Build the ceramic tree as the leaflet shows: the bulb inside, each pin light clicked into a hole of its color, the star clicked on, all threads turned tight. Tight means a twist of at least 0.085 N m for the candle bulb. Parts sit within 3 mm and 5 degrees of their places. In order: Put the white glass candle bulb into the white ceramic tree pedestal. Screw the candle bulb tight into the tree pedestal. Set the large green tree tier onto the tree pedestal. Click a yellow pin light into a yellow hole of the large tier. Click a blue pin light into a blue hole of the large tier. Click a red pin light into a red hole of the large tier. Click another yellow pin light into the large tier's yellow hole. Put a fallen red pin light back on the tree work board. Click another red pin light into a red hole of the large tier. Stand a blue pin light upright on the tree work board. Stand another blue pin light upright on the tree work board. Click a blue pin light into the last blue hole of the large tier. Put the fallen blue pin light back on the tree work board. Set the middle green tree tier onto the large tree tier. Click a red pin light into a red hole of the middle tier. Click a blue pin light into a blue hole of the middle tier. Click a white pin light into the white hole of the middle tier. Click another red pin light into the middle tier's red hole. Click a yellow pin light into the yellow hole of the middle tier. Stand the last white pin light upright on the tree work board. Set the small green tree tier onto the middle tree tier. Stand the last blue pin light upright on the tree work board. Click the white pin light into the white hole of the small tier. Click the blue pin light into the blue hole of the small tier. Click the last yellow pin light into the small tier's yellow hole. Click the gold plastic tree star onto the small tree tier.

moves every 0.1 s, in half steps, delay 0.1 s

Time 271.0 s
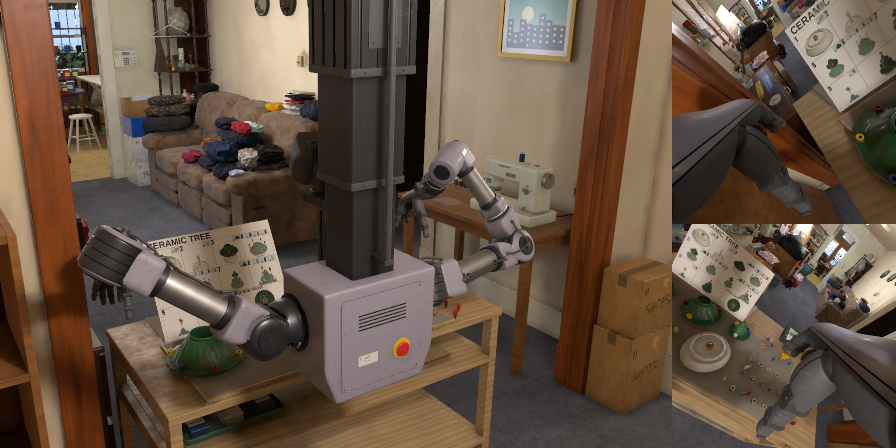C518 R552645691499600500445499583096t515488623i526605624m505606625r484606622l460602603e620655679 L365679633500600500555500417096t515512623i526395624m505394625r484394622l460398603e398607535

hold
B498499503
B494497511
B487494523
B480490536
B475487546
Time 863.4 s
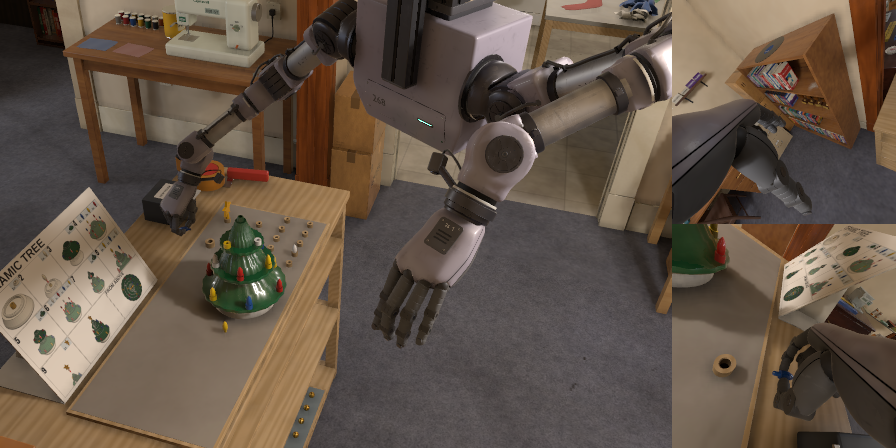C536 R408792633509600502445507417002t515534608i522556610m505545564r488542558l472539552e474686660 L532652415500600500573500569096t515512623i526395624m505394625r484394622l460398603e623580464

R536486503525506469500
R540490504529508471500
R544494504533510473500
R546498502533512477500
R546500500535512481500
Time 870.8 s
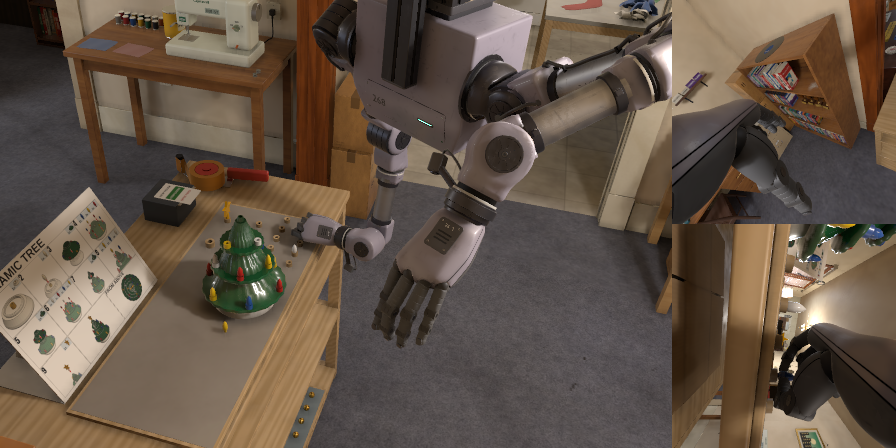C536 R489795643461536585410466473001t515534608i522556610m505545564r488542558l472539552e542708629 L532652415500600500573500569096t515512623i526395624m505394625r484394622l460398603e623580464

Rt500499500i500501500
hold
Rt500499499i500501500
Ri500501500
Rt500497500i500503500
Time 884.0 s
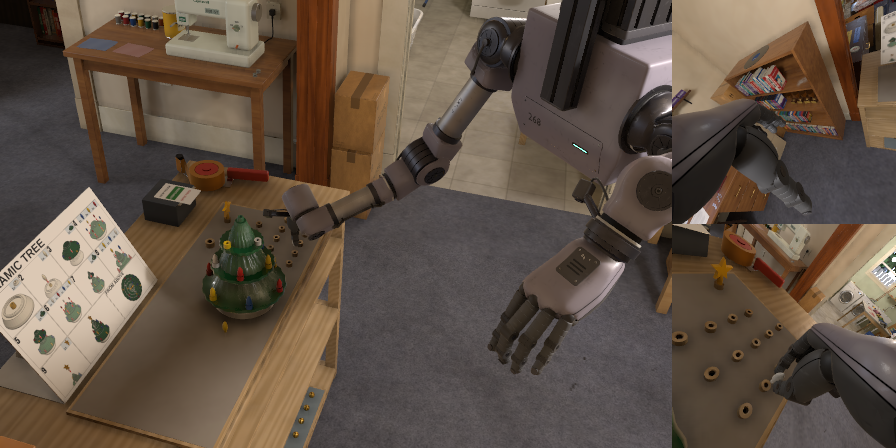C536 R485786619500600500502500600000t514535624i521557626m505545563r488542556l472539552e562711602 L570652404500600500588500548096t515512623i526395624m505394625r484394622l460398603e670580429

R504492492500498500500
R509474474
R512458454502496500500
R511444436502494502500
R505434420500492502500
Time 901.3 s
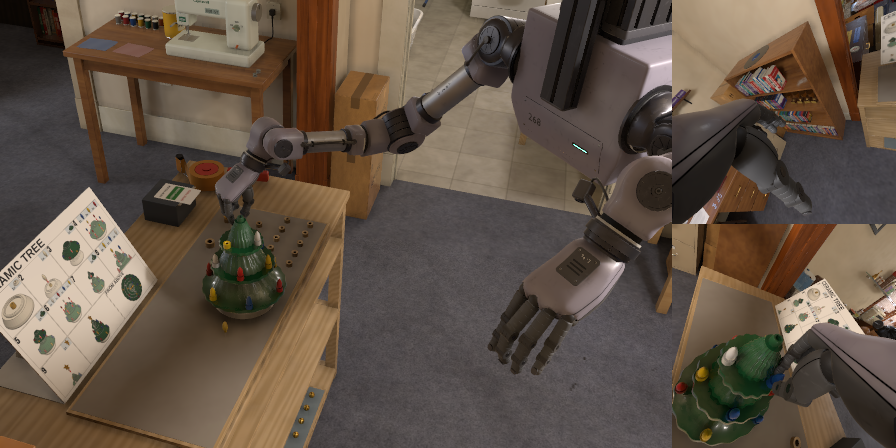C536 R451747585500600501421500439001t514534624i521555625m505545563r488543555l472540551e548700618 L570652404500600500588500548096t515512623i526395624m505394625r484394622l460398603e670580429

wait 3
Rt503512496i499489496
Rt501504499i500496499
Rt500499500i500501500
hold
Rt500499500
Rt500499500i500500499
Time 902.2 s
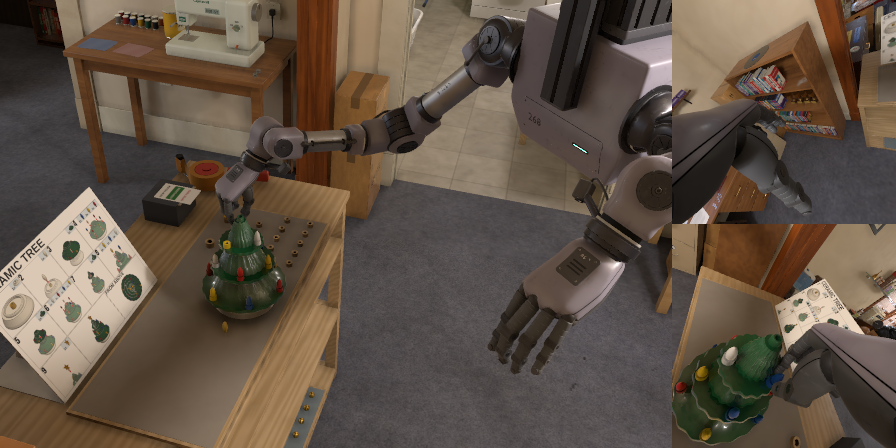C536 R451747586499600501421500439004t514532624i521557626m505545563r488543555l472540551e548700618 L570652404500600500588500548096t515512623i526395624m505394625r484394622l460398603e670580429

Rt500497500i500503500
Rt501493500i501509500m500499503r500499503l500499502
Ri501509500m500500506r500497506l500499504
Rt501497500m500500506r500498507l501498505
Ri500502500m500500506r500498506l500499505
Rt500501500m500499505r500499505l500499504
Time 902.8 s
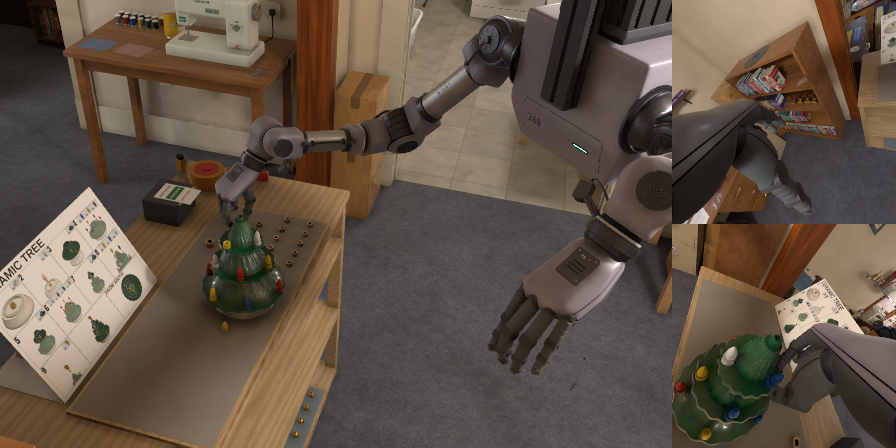C536 R451747586499600501421500439014t515526624i522566625m505545569r489541562l473538556e548700618 L570652404500600500588500548096t515512623i526395624m505394625r484394622l460398603e670580429

R500496500m500499504l500500503
R498476500m500499503r500500502
R498452500
R498440500m500500501
R500444500
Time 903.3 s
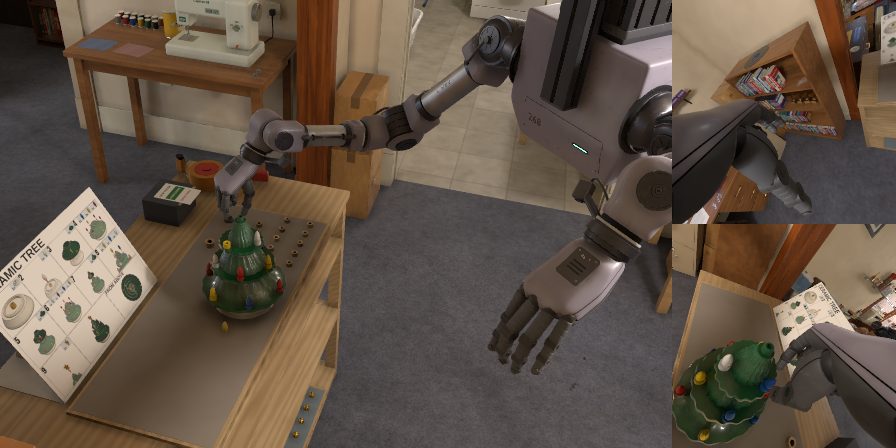C536 R450740585499600501421500439013t515527624i522566625m505543574r489540566l473538559e548699620 L570652404500600500588500548096t515512623i526395624m505394625r484394622l460398603e670580429

R500464498
R500486500
hold
hold
B501499501
B506496505
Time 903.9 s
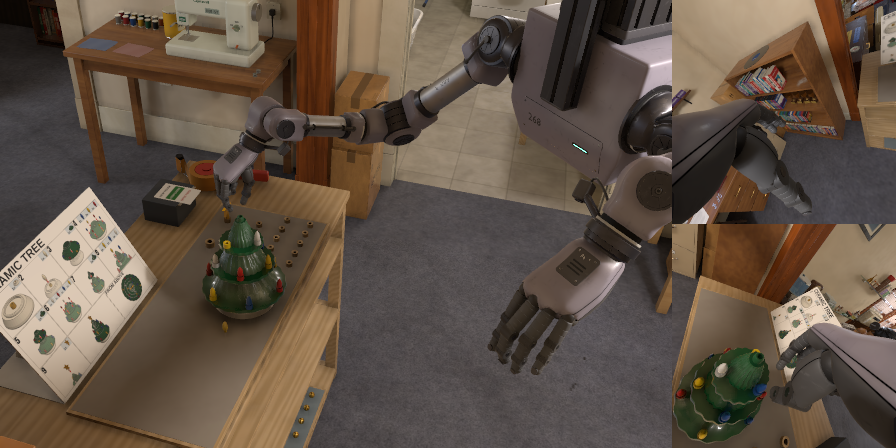C536 R450734585499600501421500439013t515527624i522566625m505543574r489540566l473538559e546697622 L570652404500600500588500548096t515512623i526395624m505394625r484394622l460398603e670580429

B516489513
B529481523
B539475532
B547470539
B552467543
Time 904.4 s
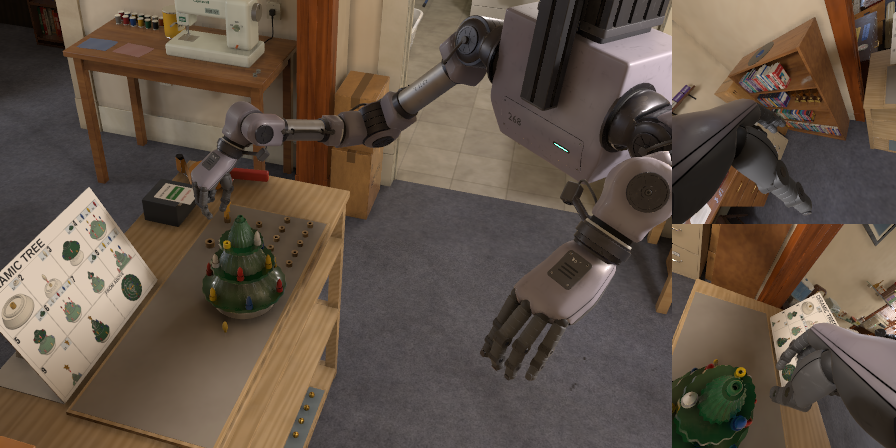C536 R433734573499600501426500433013t515527624i522566625m505543574r489540566l473538559e521697615 L565652400500600500584500555096t515512623i526395624m505394625r484394622l460398603e662580434

B554466543
B552467543
B548470540
B540474533
B531480525
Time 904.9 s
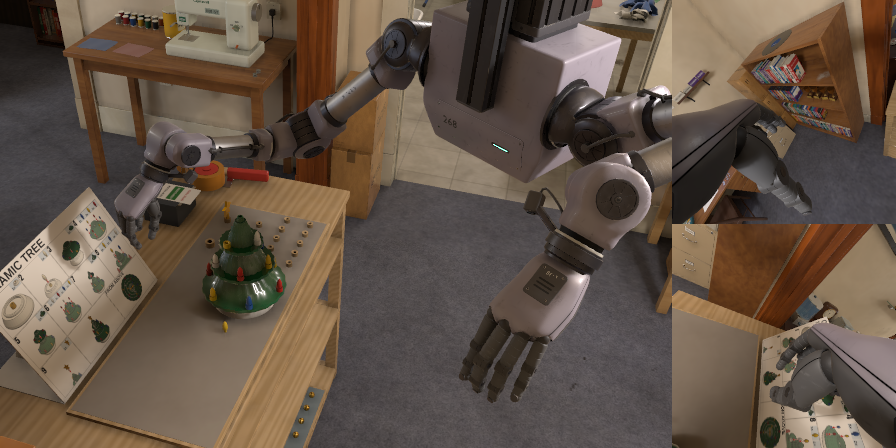C536 R399734543499600501437500422013t515527624i522566625m505543574r489540566l473538559e482697599 L556652393500600500574500567096t515512623i526395624m505394625r484394622l460398603e648580440

B519487516
hold
hold
hold
hold
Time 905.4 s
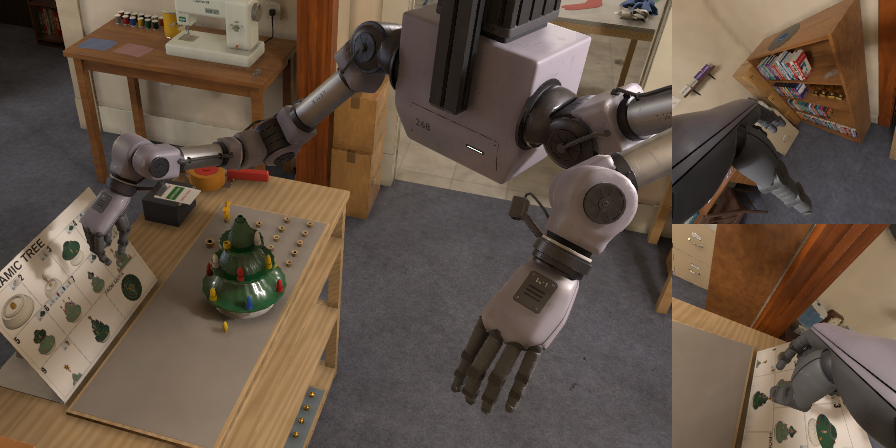C536 R392734535500600501440500420013t515527624i522566625m505543574r489540566l473538559e475697596 L555652391500600500572500570096t515512623i526395624m505394625r484394622l460398603e645580441

hold
hold
R518518503500484500500
R538536506500466500500
R556552510500448500500
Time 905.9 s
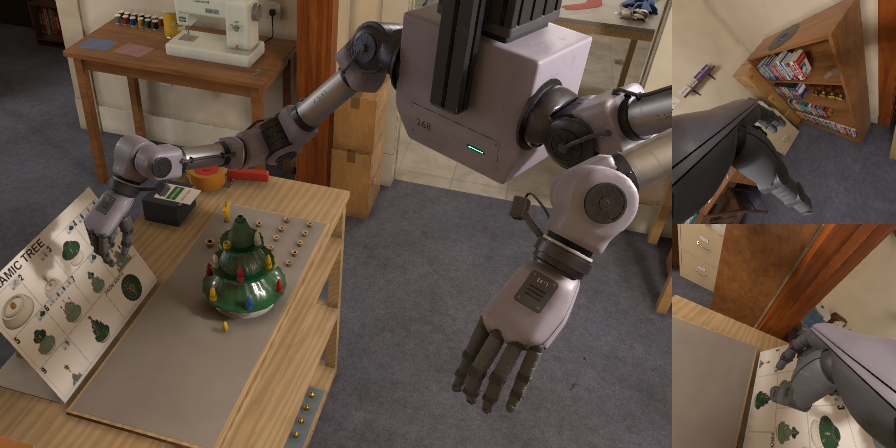C536 R394736536499600501446500416013t515527624i522566625m505543574r489540566l473538559e475697597 L554651391500600500572500570096t515512623i526395624m505394625r484394622l460398603e645580441

R562556510500440500500
R564560511500434498500
R564558509498434498500
R564558509498432498500
R566562511500432498500
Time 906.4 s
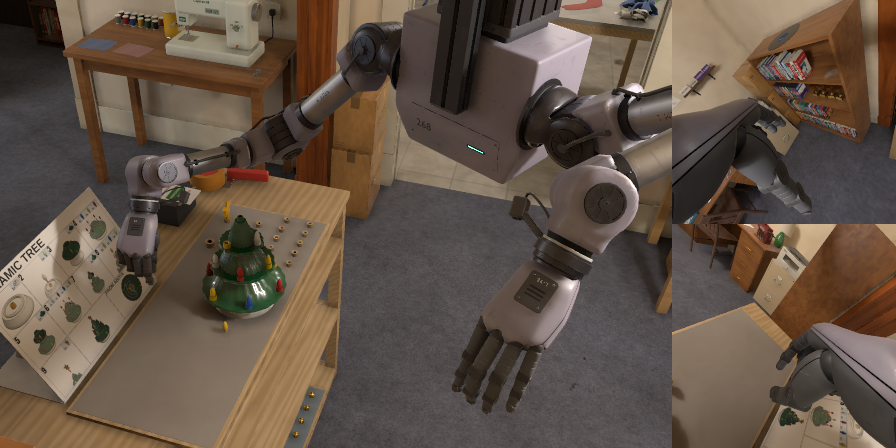C536 R410751538499600500498500400013t515527624i522566625m505543574r489540566l473538559e478698602 L554652391500600500572500570096t515512623i526395624m505394625r484394622l460398603e645580441

R564562511500432498500
R560562512500434500500
R560560510500434500500
R560560506502434498500
R562560506502432498500
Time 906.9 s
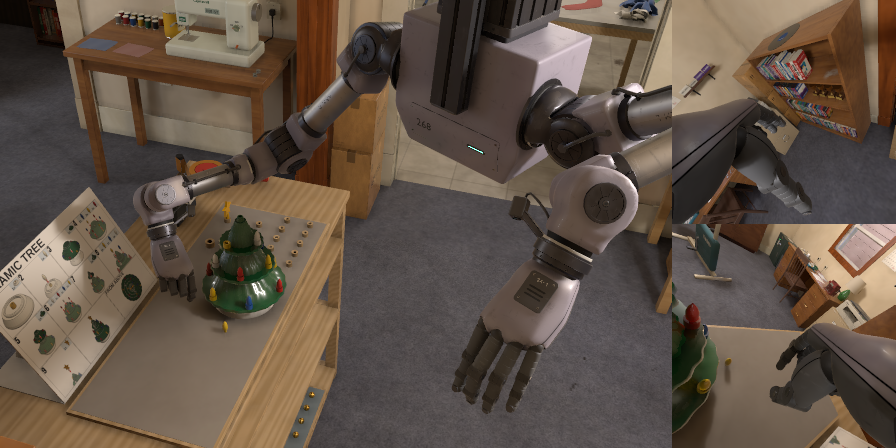C536 R426767541499600499555500417013t515527624i522566625m505543574r489540566l473538559e481702595 L554652391500600500572500570096t515512623i526395624m505394625r484394622l460398603e645580441

R564558509502432498500
R564556511502434500500
R562554508502438500500
R550550506502448500500
R534540503502462498500
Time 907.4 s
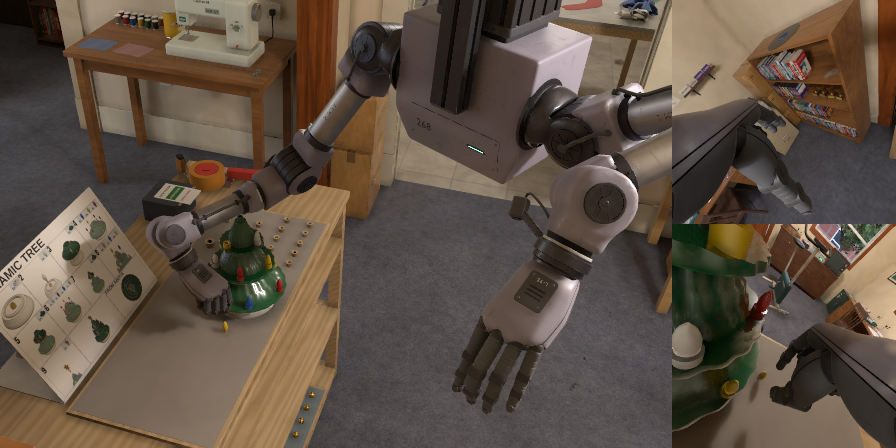C536 R442782543500600499592500460013t515527624i522566625m505543574r489540566l473538559e486707582 L554652391500600500572500570096t515512623i526395624m505394625r484394622l460398603e645579441

R518524503502480500500
hold
hold
R498500498500500500500
hold
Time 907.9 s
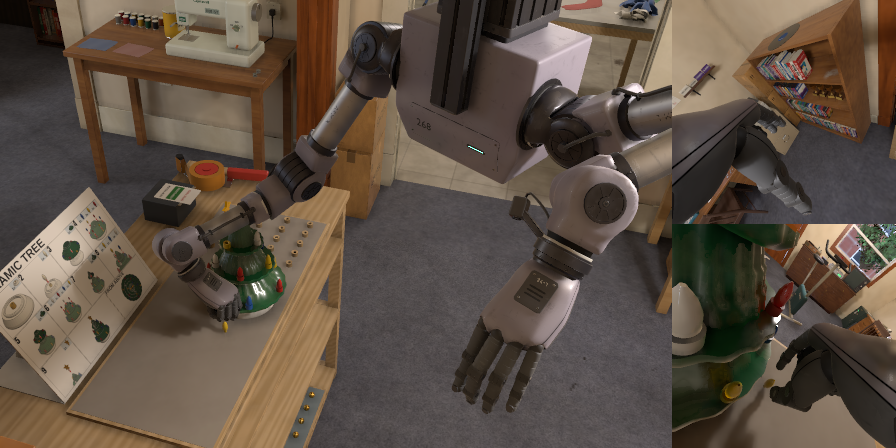C536 R445786544500600500596500472013t515527624i522566625m505543574r489540566l473538559e488708577 L554652391500600500572500570096t515512623i526395624m505394625r484394622l460398603e645580441

R500500500
hold
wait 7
R502512500
R502524502
R502528500
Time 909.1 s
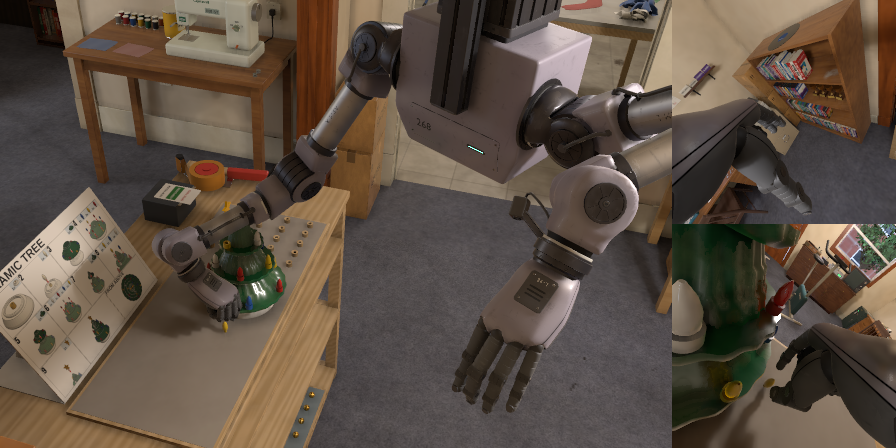C536 R446788544500600500596500472013t515527624i522566625m505543574r489540566l473538559e488708575 L554652391500600500572500570096t515512623i526395624m505394625r484394622l460398603e645580441

R500526500
R500522500
R502516502
R500508500
hold
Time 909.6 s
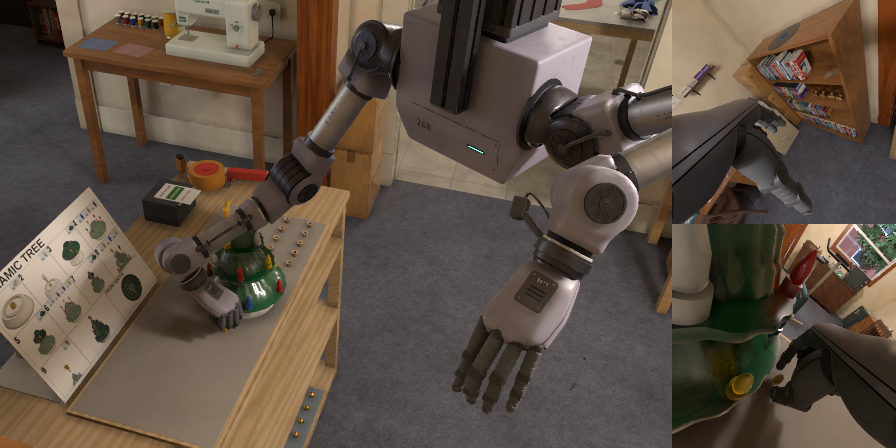C536 R446793544500600500596500472013t515527624i522566625m505543574r489540566l473538559e486707572 L554652391500600500572500570096t515512623i526395624m505394625r484394622l460398603e645580441

hold
hold
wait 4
R498500498
hold
hold
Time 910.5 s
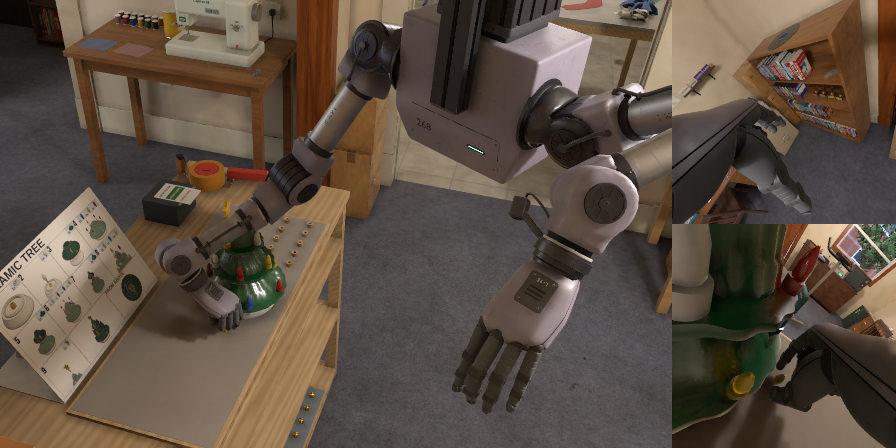C536 R446794544500600500596500472013t515527624i522566625m505543574r489540566l473538559e486707571 L554652391500600500572500570096t515512623i526395624m505394625r484394622l460398603e645580441

hold
Rt500502500i500499500
Rt500505500i500496500
Rt500505500
Rt500505500i500496500
Rt500505500i500495500
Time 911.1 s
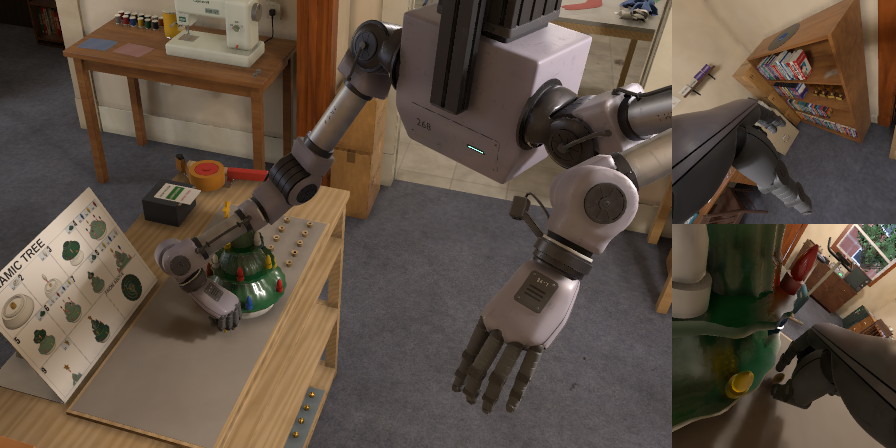C536 R446794544500600500596500472006t515532625i522562625m505543574r489540566l473538559e486707571 L554652391500600500572500570096t515512623i526395624m505394625r484394622l460398603e645580441

Rt500505500
Rt500505500i500495500
Rt500501500i500498500
Rt501504498i500495498m500500499
Rt501508497i499491497m500500497r500500497l500500498
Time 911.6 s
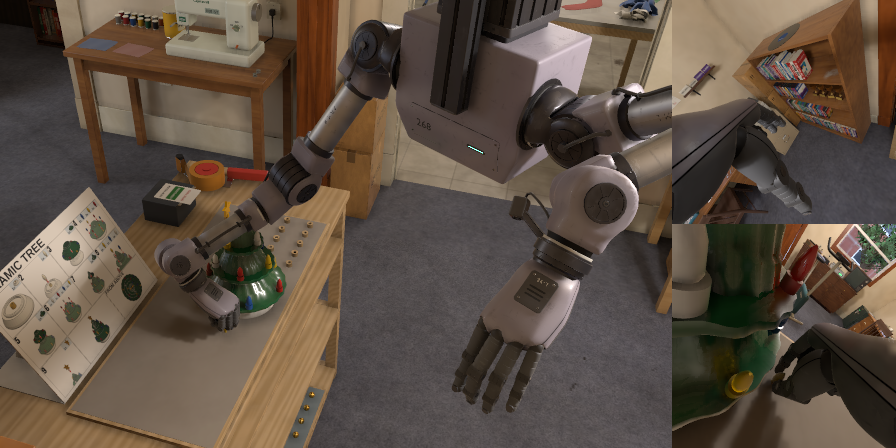C536 R446793544500600500596500472001t515535625i521559626m505543574r489540566l473538559e486707571 L554652391500600500572500570096t515512623i526395624m505394625r484394622l460398603e645580441

Rt501510496i499491496
Rt501510497i499491497m500500497r500500497l500500497
Rm500500497r500500497
Rm500500497l500500498
Rm500500497r500500497l500500498
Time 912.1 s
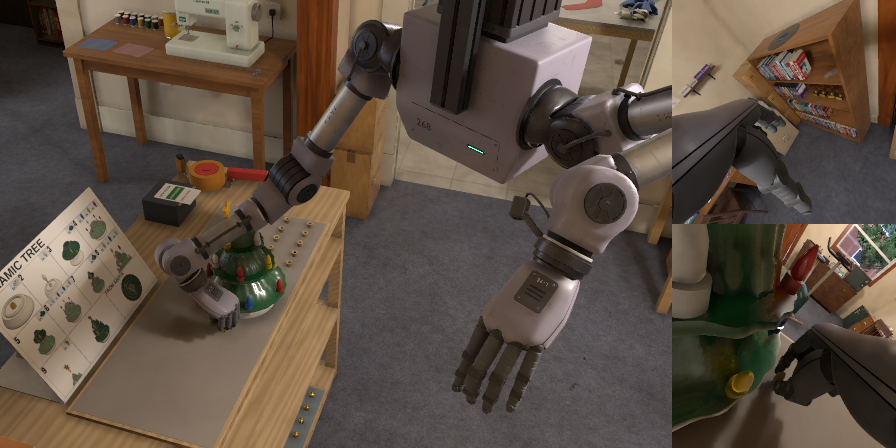C536 R446794544500600500596500472000t514536624i521558625m505544569r489540561l473538556e486707571 L554652391500600500572500570096t515512623i526395624m505394625r484394622l460398603e645580441

R500498500
R500488500m500500497r500501497l500501498
R500476500
R500464500t503509497i499490496m500500497r500501498l500501498
R500462500
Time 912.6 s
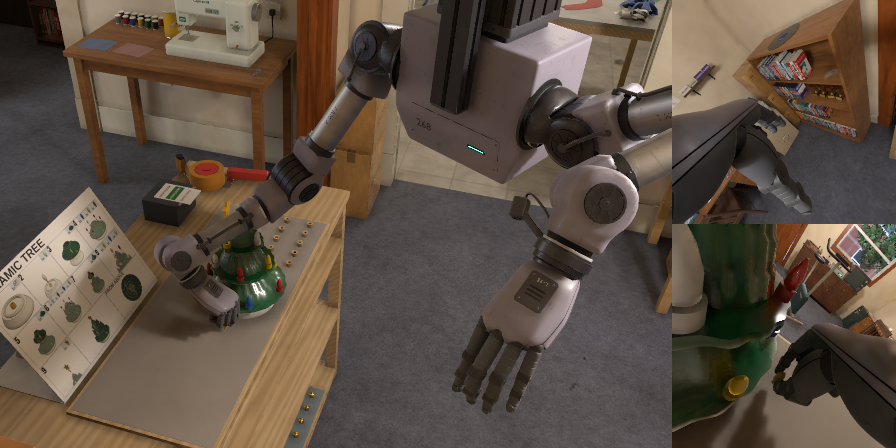C536 R446789544500600500596500472000t514536624i521558625m505544565r488541558l473539553e488708575 L554652391500600500572500570096t515512623i526395624m505394625r484394622l460398603e645580441

R502476500m500501498r500501498l500501498
R502492500
hold
hold
R498476500500502498500
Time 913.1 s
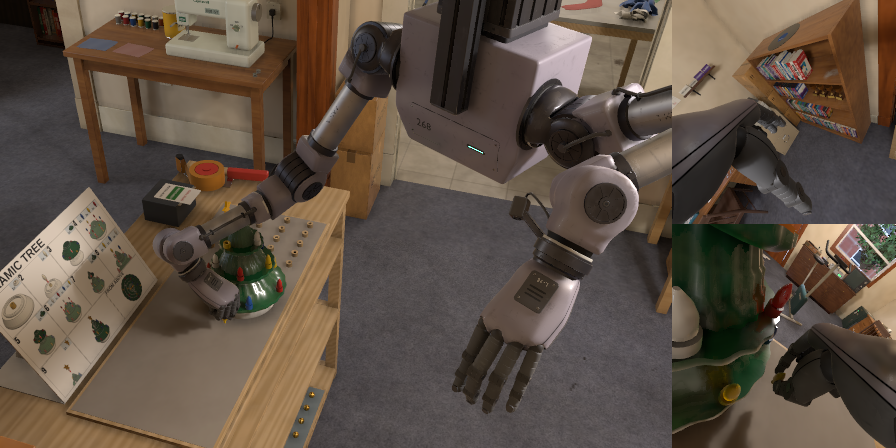C536 R446786544500600500596500472000t515536624i521557625m505545563r488542556l472540551e489709577 L554652391500600500572500570096t515512623i526395624m505394625r484394622l460398603e645580441

R498452502
R498430510500504500500
R501418518500506500500
R501402534500506498500
R502392548500506498500
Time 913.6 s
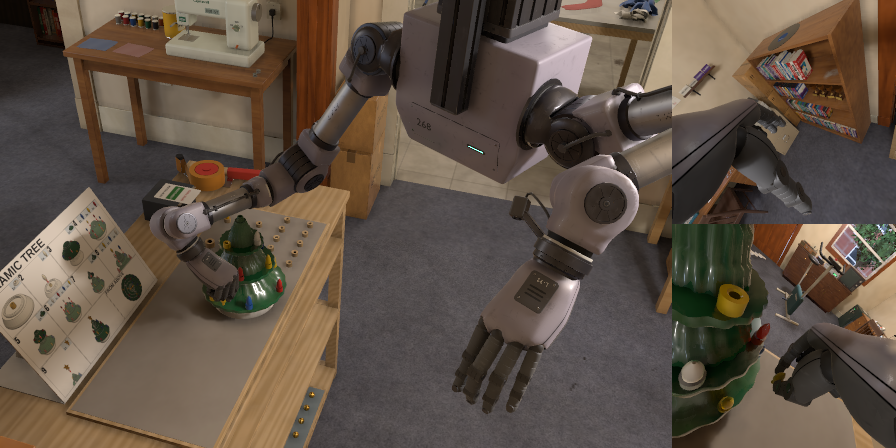C536 R446770546500600500595500469000t515536624i521557625m505545563r488542556l472540551e490709586 L554652391500600500572500570096t515512623i526395624m505394625r484394622l460398603e645580441

R502394562500506498500
R503404566500506496500
R506416562498506496500
R506430554
R506454542500504498500
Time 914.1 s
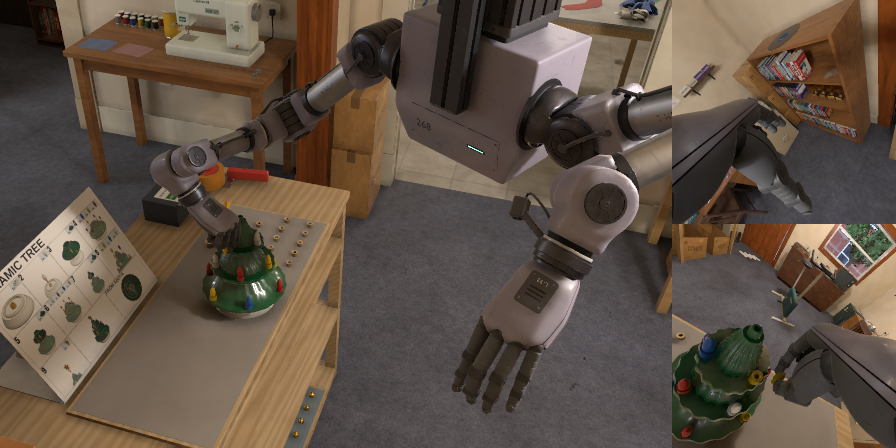C536 R447745561500600500593500464000t515536624i521557625m505545563r488542556l472540551e483694617 L554652391500600500572500570096t515512623i526395624m505394625r484394622l460398603e645580441

R503474530500504498500
R501490516
hold
hold
hold
hold
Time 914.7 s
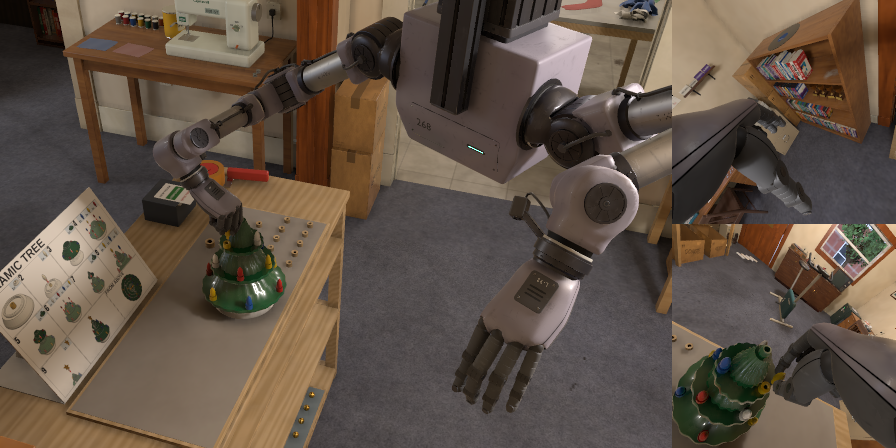C536 R447740567501600500593499463000t515536624i521557625m505545563r488542556l472540551e478681628 L554652391500600500572500570096t515512623i526395624m505394625r484394622l460398603e645580441

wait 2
R498508504t503513496i499488495m500501499r500501500
R496518506t503514496i499487495
R496522504l500501499
R498518502
R498514500
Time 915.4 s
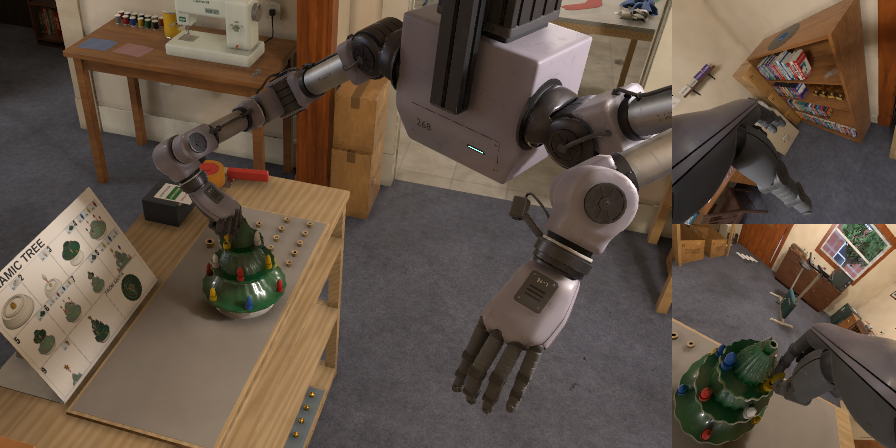C536 R447744567501600500593499463000t514536624i521557625m505545563r488543556l472540551e479683627 L554652391500600500572500570096t515512623i526395624m505394625r484394622l460398603e645580441

R500512500
hold
hold
hold
R502506502
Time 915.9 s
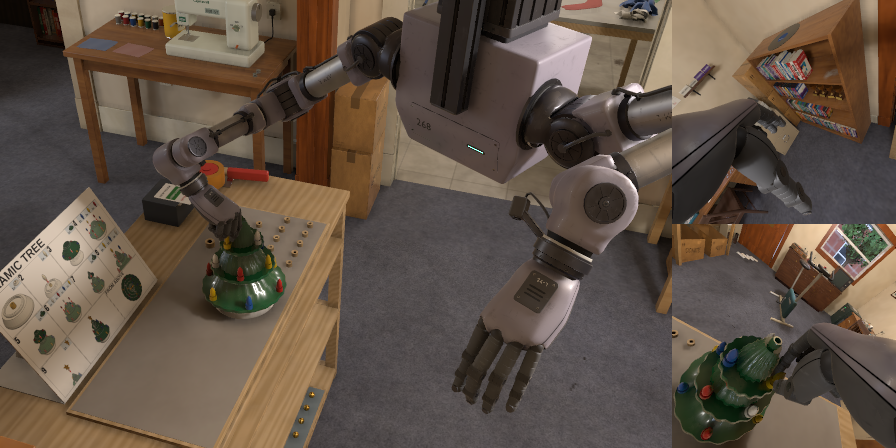C536 R447745567501600500593499463000t514537624i521557625m505545563r488543556l472541550e480685626 L554652391500600500572500570096t515512623i526395624m505394625r484394622l460398603e645580441

R502508502
R502508502
R504508502
R506510502
R506510502t505513496
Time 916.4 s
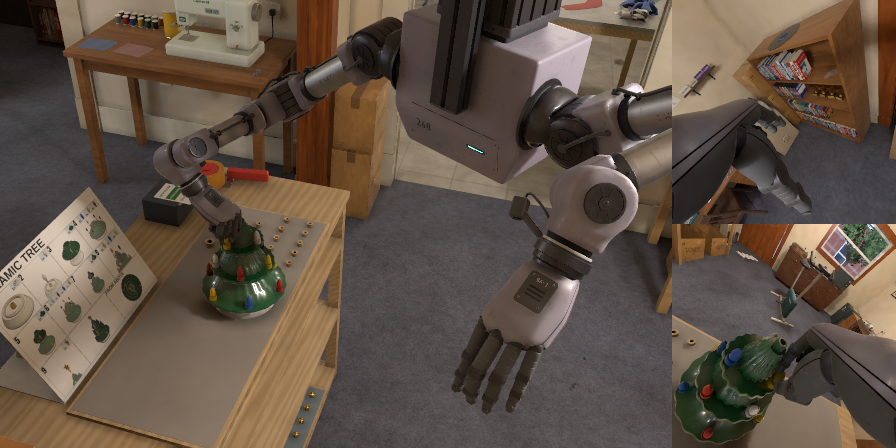C536 R447746568501600500593499463000t514537624i521557625m505545563r488543556l472541550e481686626 L554652391500600500572500570096t515512623i526395624m505394625r484394622l460398603e645580441

R504512502
R504514502
R506516502
R506516502
hold
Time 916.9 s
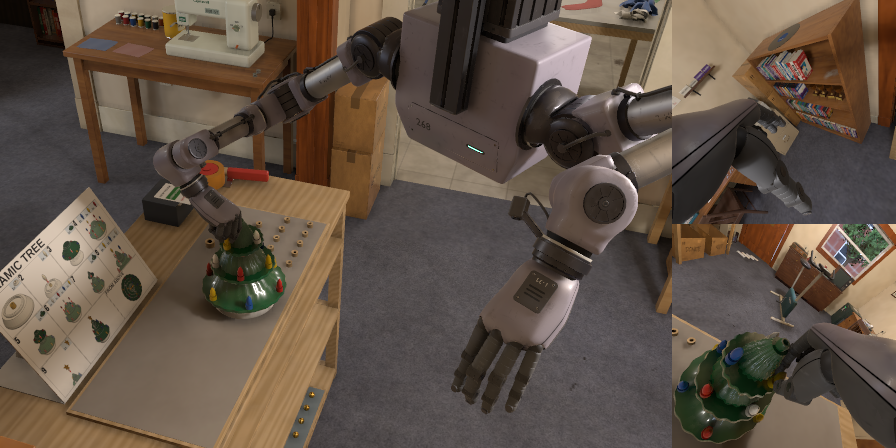C536 R447747568501600500593499463000t515537624i521556625m505545563r488543556l472541550e481687626 L554652391500600500572500570096t515512623i526395624m505394625r484394622l460398603e645580441

hold
hold
hold
R502502500
R502498498
R500496498
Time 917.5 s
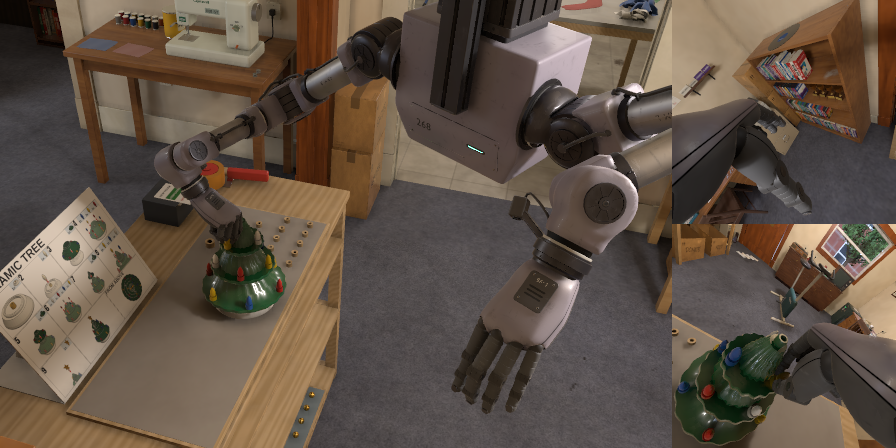C536 R447748568501600500593499463000t515536624i521556625m505545563r488543556l472541550e482687625 L554652391500600500572500570096t515512623i526395624m505394625r484394622l460398603e645580441

R498496496
Rt503510497i499492497
Rt502506498i499495498l500500501
Rm500499501r500500501l500499501
Rm500499502l500499502
R498500500r500499502
hold
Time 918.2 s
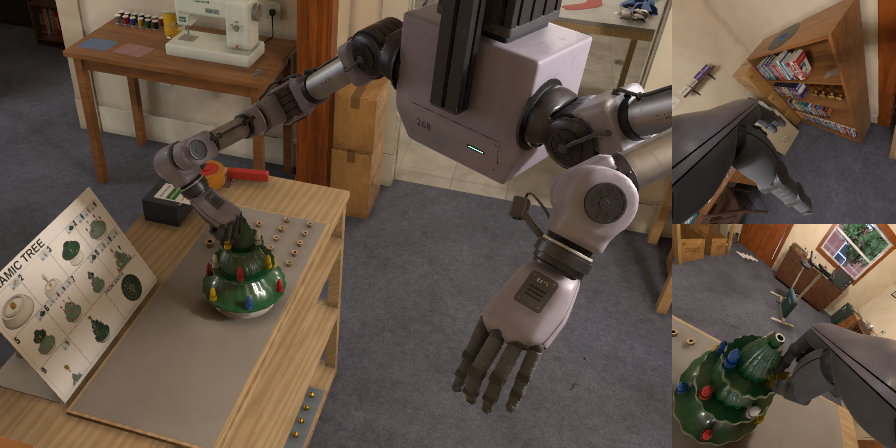C536 R447747567501600500593499463000t516536624i521557625m505545563r488543556l472540551e481687625 L554651391500600500572500570096t515512623i526395624m505394625r484394622l460398603e645580441

Rt501503499i500497499r500500501
Rt499500500i500499500m500500499r500501499l500500499
Rt500499500i500501500
hold
Rt500499500i500501500
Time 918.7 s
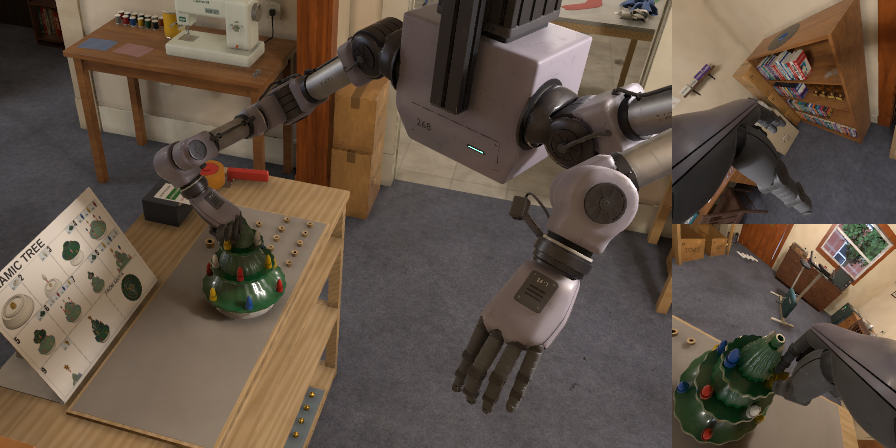C536 R447747567501600500593499463001t515535624i521558625m505545564r488543557l472540552e481687625 L554652391500600500572500570096t515512623i526395624m505394625r484394622l460398603e645580441

Rt500499500i500501500
Rt500495500i500505500m500500501
Rt500493500i501508500m500499505r500498504l500499504
Ri501506500m500500506r500497506l501498505
Rt500496500i500503500m500500506r500497507l501498506
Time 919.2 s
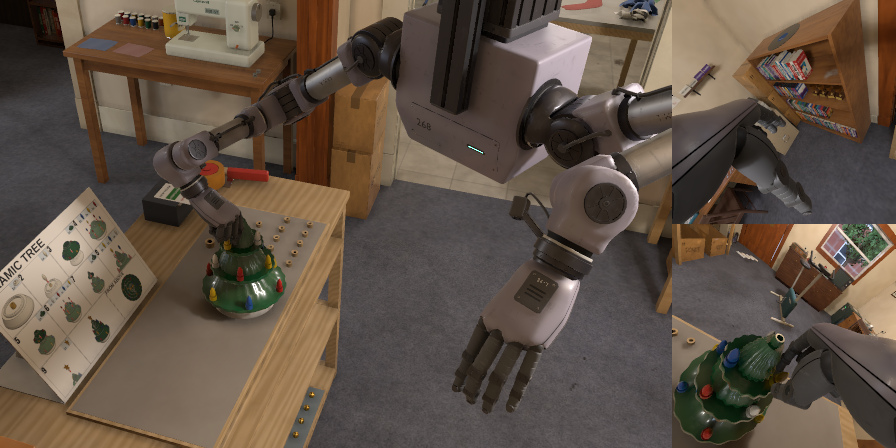C536 R447747567501600500593499463010t515530624i522565625m505544566r488542558l473539553e481687625 L554652391500600500572500570096t515512623i526395624m505394625r484394622l460398603e645580441

Rm500500506r500499505l500499504
Rr500500504l500500503
R500498500
Rm500500501
R500496502m500500501
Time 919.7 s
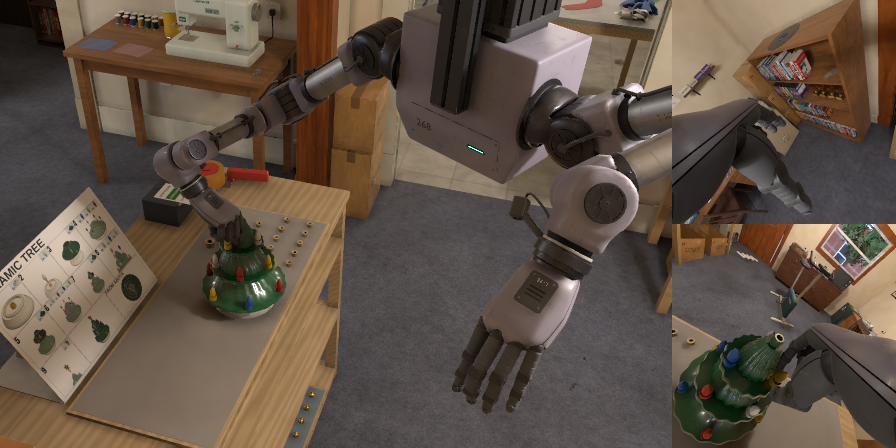C536 R447747567501600500593499463013t515527624i522566625m505544573r489540566l473538559e481687625 L554652391500600500572500570096t515512623i526395624m505394625r484394622l460398603e645580441

R502494500
hold
hold
R500500500
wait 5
R500502496
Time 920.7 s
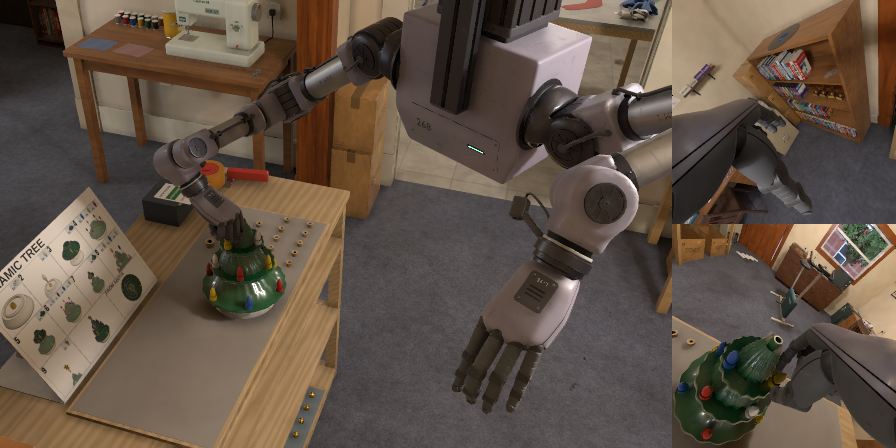C536 R447746567501600500593499463013t515527624i522566625m505544574r489540566l473538559e481686626 L554652391500600500572500570096t515512623i526395624m505394625r484394622l460398603e645580441

R500502494
R500502494
R500500498
hold
hold
hold
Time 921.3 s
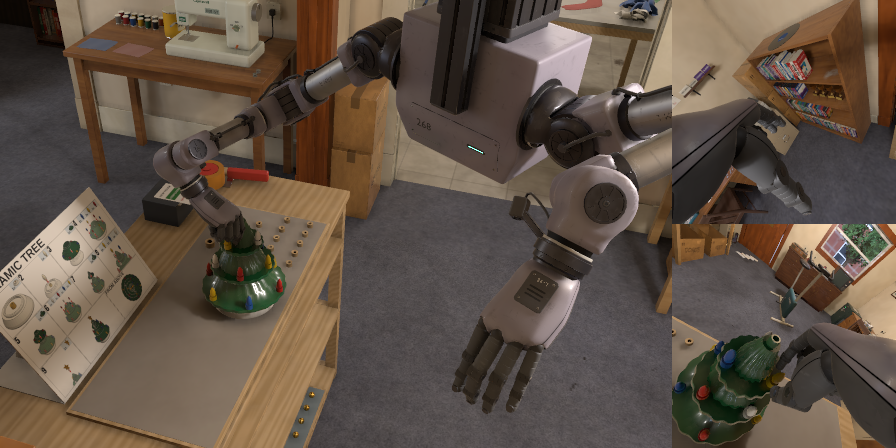C536 R447746566501600500593499463013t515527624i522566625m505544574r489540566l473538559e481687625 L554652391500600500572500570096t515512623i526395624m505394625r484394622l460398603e645580441

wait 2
Rt500503500i500497500
Rt500505500i500496500
Ri500496500
Rt500504500i500496500
Rt500504500i500496500
Rt500504500i500496500
Rt500504500i500495500
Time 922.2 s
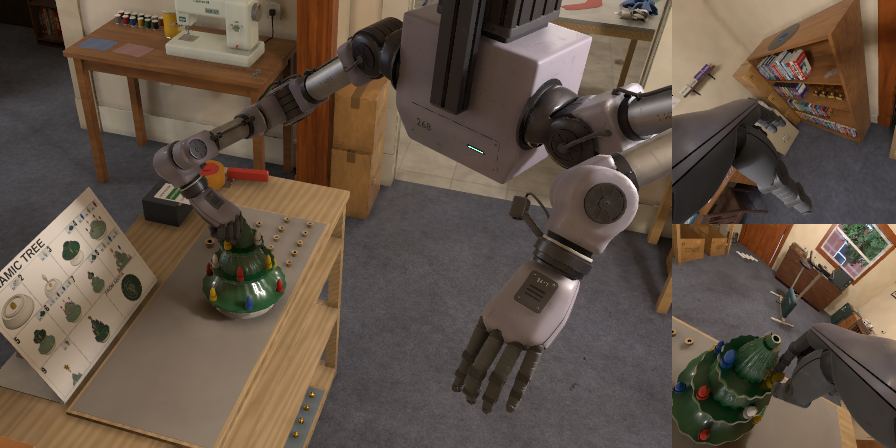C536 R447746566501600500593499463004t515533624i522560625m505544574r489540566l473538559e481687625 L554652391500600500572500570096t515512623i526395624m505394625r484394622l460398603e645580441

Rt500499500i500495500
Rt500503499i500497499
Rt501508497i500493497m500500498r500500498l500500498
Rt501512496i499492496m500500497r500500497
Rt501511497m500500497l500500497
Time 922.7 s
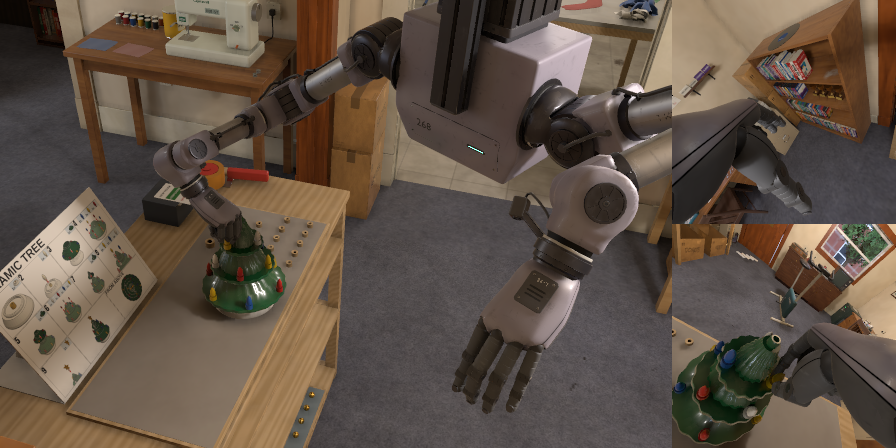C536 R447746566501600500593499463002t515534624i521557626m505544574r489540566l473538559e481687625 L554652391500600500572500570096t515512623i526395624m505394625r484394622l460398603e645580441

Ri499491497m500500497r500500497
Rt502513496i499488495m500500497r500500497l500500498
Ri499487495m500500497l500500498
Rt503513496m500500497r500500497l500500498
Ri499487495m500500497l500501498
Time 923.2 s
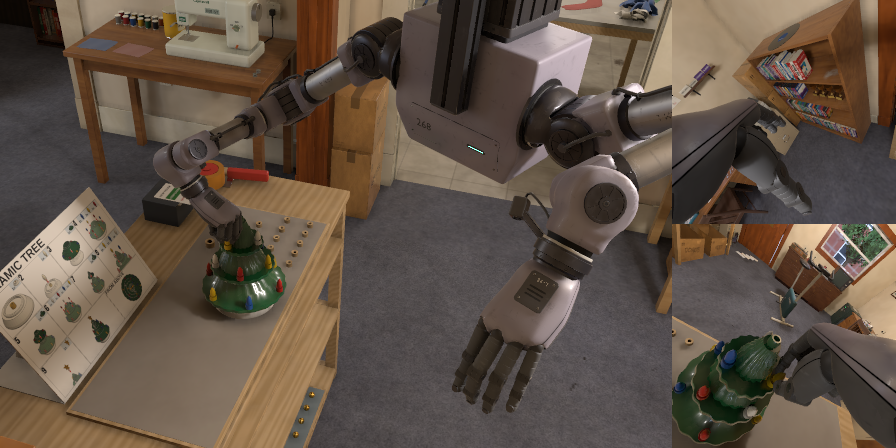C536 R447746566501600500593499463000t514536624i521557625m505544568r489540561l473538555e481687625 L554652391500600500572500570096t515512623i526395624m505394625r484394622l460398603e645580441

hold
Rm500500497r500501498l500501498
hold
R500500500
R502502500m500501498r500501498l500501499
R502504500
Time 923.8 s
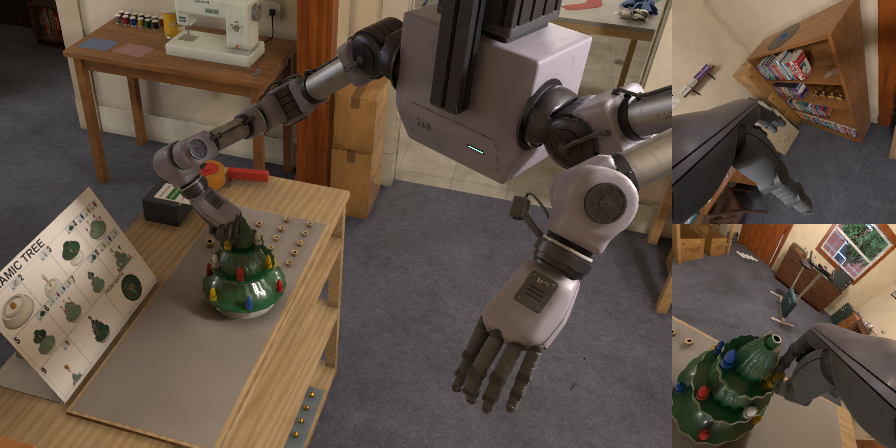C536 R447746566501600500593499463000t514536624i521557625m505544564r488541557l473539552e481687625 L554652391500600500572500570096t515512623i526395624m505394625r484394622l460398603e645580441

R502504502
R502504502
R502506502
hold
hold
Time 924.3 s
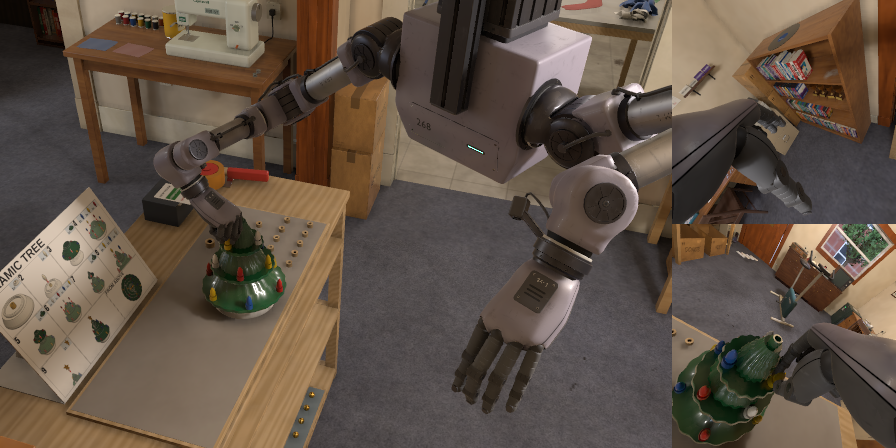C536 R447747566501600500593499463000t514536624i521557625m505545563r488542556l472540551e481687625 L554652391500600500572500570096t515512623i526395624m505394625r484394622l460398603e645580441

R502504500
hold
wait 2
R502506500
hold
hold
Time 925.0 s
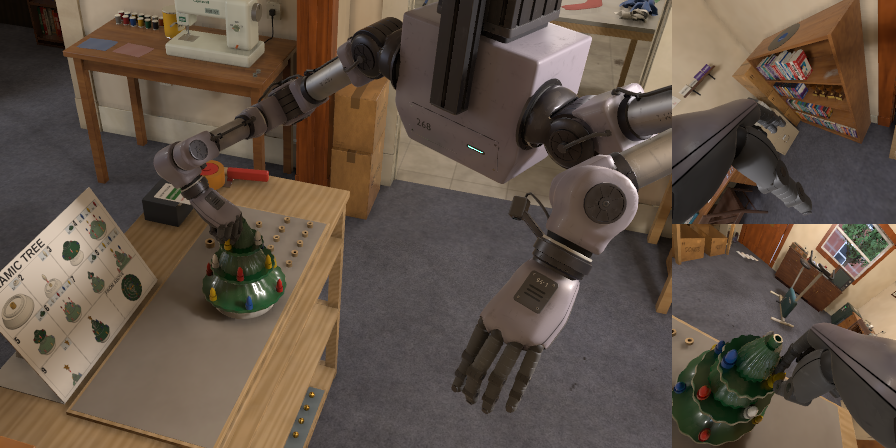C536 R447747566501600500593499463000t514536624i521557625m505545563r488542556l472540551e481687625 L554652391500600500572500570096t515512623i526395624m505394625r484394622l460398603e645580441

hold
Rt504514496r500501500l500501499
R502506500
hold
hold
hold
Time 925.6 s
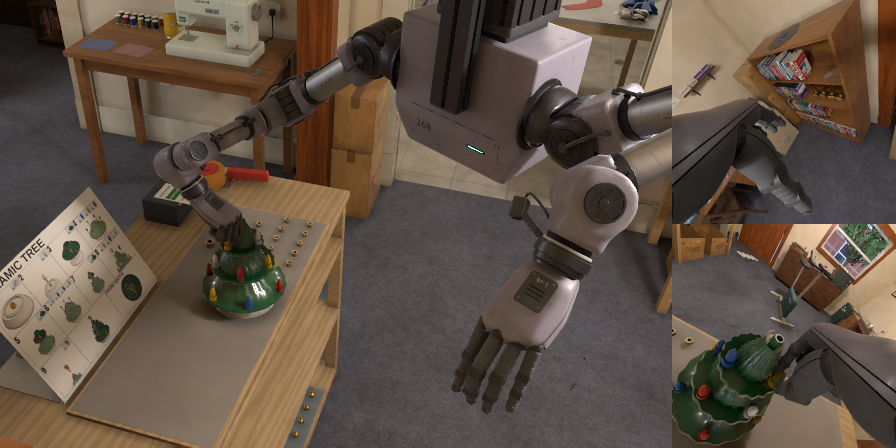C536 R447747566501600500593499463000t514536624i521557625m505545563r488543556l472541551e482688624 L554652391500600500572500570096t515512623i526395624m505394625r484394622l460398603e645580441

R502500500
R502496500
R500496500
R498496502
R496496502
hold
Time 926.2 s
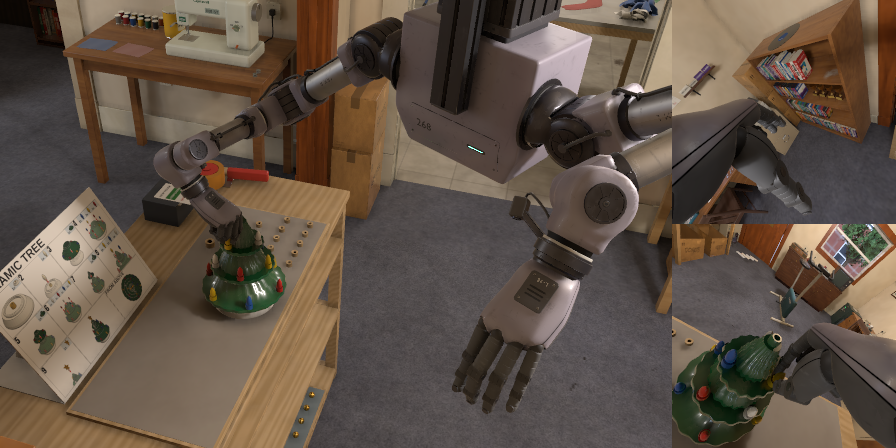C536 R447746567501600500593499463000t515536624i521557625m505545563r488543556l472541550e481687625 L554652391500600500572500570096t515512623i526395624m505394625r484394622l460398603e645580441

hold
hold
R500500500500502500500
R500500500500506500500
R498500500500508500500
R498500502500506500500
